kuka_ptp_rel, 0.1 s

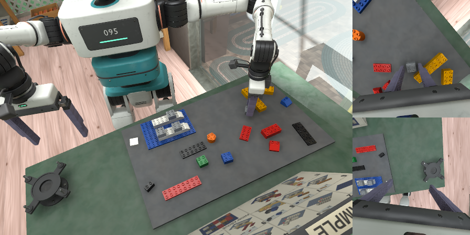R joints 120 29 -103 82 -64 96 -129, 495 -154 237, 0 0 -100, 0 -100 0, 128. L joints 96 92 -99 112 89 -87 -90, 347 467 37, 0 0 -100, -94 35 0, 47. Torso joints 349. Base. Camera 895 177 718, -64 0 -77, 13 99 -10

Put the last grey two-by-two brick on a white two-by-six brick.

L: PTP_REL {A1 -0.16, A2 -0.14, A3 -0.12, A4 0.00, A5 -0.08, A6 0.26, A7 0.14}
